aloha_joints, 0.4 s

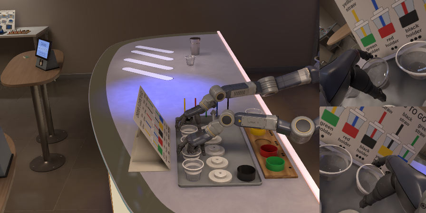R joints 0 77 -55 23 42 -43 26, 802 -70 65, 18 16 -97, 98 -2 18, 96, tips 15 -12 123, 24 105 124, 6 106 125, -10 40 66, -21 39 60. L joints 8 75 -52 28 37 -46 28, 806 156 65, 19 -13 -97, -98 -13 -17, 96, tips 15 12 123, 24 -106 124, 6 -106 125, -10 -41 66, -22 -39 60. Torso joints 620. Base. Camera 905 1629 917, 2 -92 -39, -100 -1 -4
[0.144, 1.306, -0.899, 0.486, 0.654, -0.803, 0.487, 1.00, 0.015, 0.012, 0.123, 0.024, -0.106, 0.124, 0.006, -0.106, 0.125, -0.010, -0.041, 0.066, -0.022, -0.039, 0.060, 0.002, 1.342, -0.954, 0.403, 0.738, -0.754, 0.458, 1.00, 0.015, -0.012, 0.123, 0.024, 0.105, 0.124, 0.006, 0.106, 0.125, -0.010, 0.040, 0.066, -0.021, 0.039, 0.060, 0.620, 0.000, 0.000, 0.000]

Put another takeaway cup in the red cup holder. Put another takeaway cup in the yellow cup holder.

[0.143, 1.301, -0.900, 0.483, 0.652, -0.795, 0.488, 1.00, 0.016, 0.012, 0.123, 0.024, -0.106, 0.124, 0.006, -0.107, 0.125, -0.010, -0.040, 0.065, -0.021, -0.039, 0.060, 0.000, 1.337, -0.953, 0.398, 0.736, -0.746, 0.457, 1.00, 0.015, -0.012, 0.123, 0.024, 0.106, 0.124, 0.006, 0.106, 0.125, -0.010, 0.040, 0.066, -0.022, 0.039, 0.060, 0.620, 0.000, 0.000, 0.000]
